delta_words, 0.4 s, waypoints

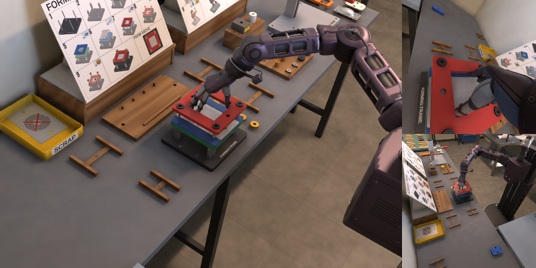R 150 945 1103, 6 100 -4, -97 5 -24, 81, tips 12 2 106, 21 92 103, 4 106 102, -8 93 101, -16 28 53. Base. Camera 1080, 8 69 72, 99 -11 0

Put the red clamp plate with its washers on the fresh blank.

R left 1 down 9 near 1 tipaway 0t502475491i504505498m505510494r490510495l500499500 B500500500
